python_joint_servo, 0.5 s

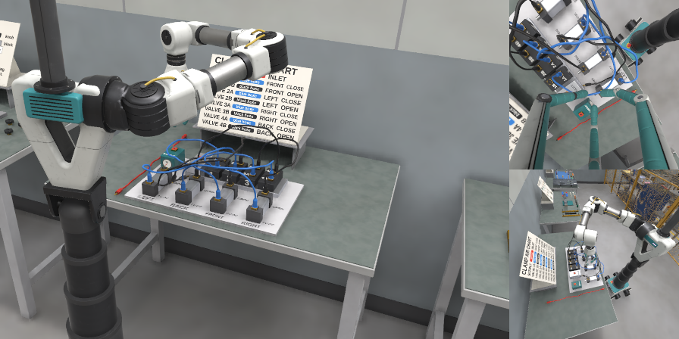R joints 107 43 -103 102 -79 86 133, 479 -127 1108, 0 0 -100, -25 97 0, 29, tips 0 -21 200, 18 10 200, -18 11 200. Torso joints 453. Base. Camera -1025 -635 1803, 86 14 -48, 18 -98 5
arm.servo_j([1.864, 0.745, -1.804, 1.784, -1.377, 1.497, 2.325])
arm.gripper.move(0.029)
arm.move_thumb(0.000, -0.021, 0.200)
arm.move_index(0.018, 0.010, 0.200)
arm.move_middle(-0.018, 0.011, 0.200)
torso.move(0.453)
base.move(0.000, 0.000, 0.000)

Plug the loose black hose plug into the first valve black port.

arm.servo_j([1.834, 0.674, -1.778, 1.745, -1.402, 1.501, 1.990])
arm.gripper.move(0.028)
arm.move_thumb(0.000, -0.020, 0.200)
arm.move_index(0.017, 0.010, 0.200)
arm.move_middle(-0.017, 0.011, 0.200)
